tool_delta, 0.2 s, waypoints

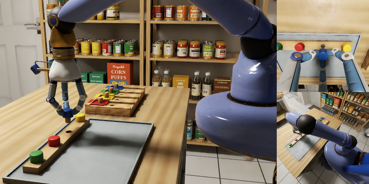R -205 288 831, 0 100 0, 66 0 75, 25, tips 0 -20 146, 18 10 146, -19 10 146. Base. Camera 384, 0 27 96, 100 0 0

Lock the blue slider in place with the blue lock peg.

R543595490500500500486t500515493i480489489m519490490 B500500500
